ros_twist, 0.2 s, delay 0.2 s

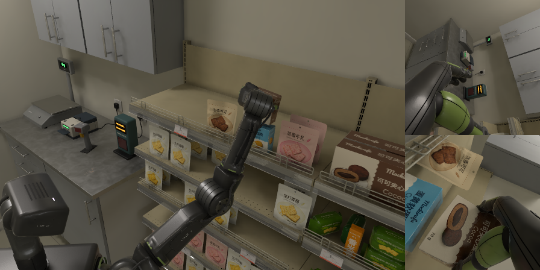R 422 -647 1572, 63 -70 -33, 75 67 1, 90, tips 16 -7 125, 21 98 126, 4 98 126, -12 99 121, -28 95 107. L 297 304 1439, 72 -68 12, -68 -67 28, 96, tips 15 12 123, 21 -106 124, 4 -106 125, -13 -107 122, -28 -104 102. Camera -563 -371 1991, 88 -7 -48, -8 -100 1

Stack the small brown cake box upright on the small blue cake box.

right_twist: {linear: {x: -0.010, y: 0.016, z: -0.024}, angular: {x: -0.25, y: 0.10, z: 0.03}}
right_gripper: {position: 0.076}
right_thumb: {thumb_x: 0.000, thumb_y: 0.000, thumb_z: 0.000}
right_index: {index_x: 0.000, index_y: 0.000, index_z: 0.000}
right_middle: {middle_x: 0.000, middle_y: 0.000, middle_z: 0.000}
right_ring: {ring_x: 0.000, ring_y: 0.000, ring_z: 0.000}
right_little: {little_x: 0.000, little_y: 0.000, little_z: 0.000}
left_twist: {linear: {x: 0.000, y: 0.000, z: 0.000}, angular: {x: 0.00, y: 0.00, z: 0.00}}
left_gripper: {position: 0.096}
left_thumb: {thumb_x: 0.000, thumb_y: 0.000, thumb_z: 0.000}
left_index: {index_x: 0.000, index_y: 0.000, index_z: 0.000}
left_middle: {middle_x: 0.000, middle_y: 0.000, middle_z: 0.000}
left_ring: {ring_x: 0.000, ring_y: 0.000, ring_z: 0.000}
left_little: {little_x: 0.000, little_y: 0.000, little_z: 0.000}
